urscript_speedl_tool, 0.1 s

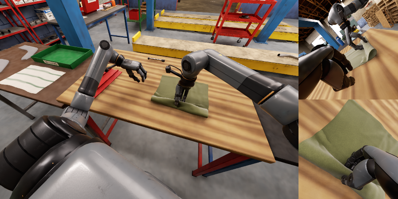R 145 441 360, -18 84 -51, 29 54 79, 23, tips 19 32 123, 26 72 124, 6 72 125, -15 73 121. L -51 410 502, 42 90 -9, -88 43 18, 16, tips 17 -31 123, 25 -63 125, 6 -63 125, -13 -40 67. Base. Camera 472, 0 76 65, 100 0 0

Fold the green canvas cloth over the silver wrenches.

speedl(in_tool([0.000, -0.008, -0.017, 0.00, 0.00, 0.00]), a=5) # right
rq_move(164) # right
set_thumb([0.000, 0.000, 0.000]) # right
set_index([-0.001, 0.011, 0.000]) # right
set_middle([0.000, 0.000, 0.000]) # right
set_ring([0.000, 0.000, 0.000]) # right
speedl(in_tool([0.000, 0.000, 0.000, 0.00, 0.00, 0.00]), a=5) # left
rq_move(211) # left
set_thumb([0.000, 0.000, 0.000]) # left
set_index([0.000, 0.000, 0.000]) # left
set_middle([0.000, 0.000, 0.000]) # left
set_ring([0.000, 0.000, 0.000]) # left
set_base([0.000, 0.000, 0.00])
